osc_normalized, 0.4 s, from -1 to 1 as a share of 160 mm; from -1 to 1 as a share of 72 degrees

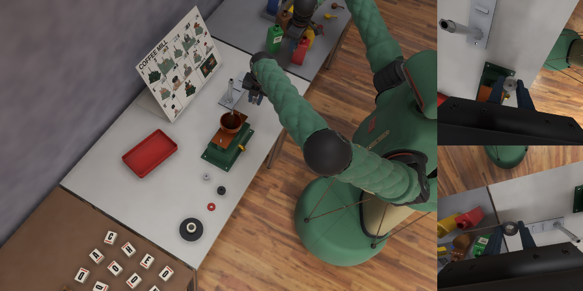R 509 -303 242, 0 0 -100, 38 93 0, 34. L 634 -52 168, 0 0 -100, -97 26 0, 26. Camera 691 897 1384, 4 -51 -86, -99 -15 4

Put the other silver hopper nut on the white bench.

[0.000, 0.000, 0.000, 0.000, 0.000, 0.000, 0.99, -0.104, -0.106, -0.120, -0.002, -0.002, -0.215, 1.00]
